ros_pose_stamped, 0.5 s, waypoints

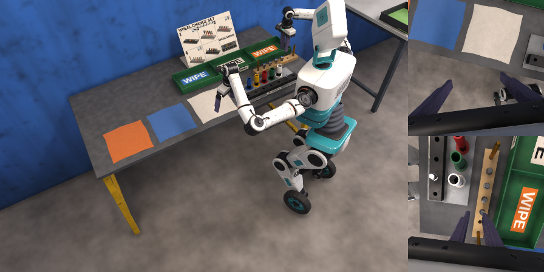R 449 -286 961, 0 0 -100, 93 -37 0, 33. L 414 410 1019, 21 0 -98, 0 -100 0, 128. Base. Camera -424 1416 2264, 47 -46 -76, -76 -64 -8
right_pose: {position: {x: 0.4490, y: -0.2855, z: 0.9606}, orientation: {x: -0.829, y: -0.559, z: 0.000, w: 0.001}}
right_gripper: {position: 0.0330}
left_pose: {position: {x: 0.4142, y: 0.4097, z: 1.0190}, orientation: {x: 0.995, y: 0.001, z: 0.104, w: 0.001}}
left_gripper: {position: 0.1280}
base: {forward: 0.0000, left: 0.0000, turn_left: 0.000}

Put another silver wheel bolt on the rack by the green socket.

right_pose: {position: {x: 0.4674, y: -0.3096, z: 0.9152}, orientation: {x: -0.827, y: -0.563, z: 0.001, w: 0.001}}
left_pose: {position: {x: 0.4143, y: 0.4097, z: 1.0189}, orientation: {x: 0.995, y: 0.001, z: 0.104, w: 0.001}}
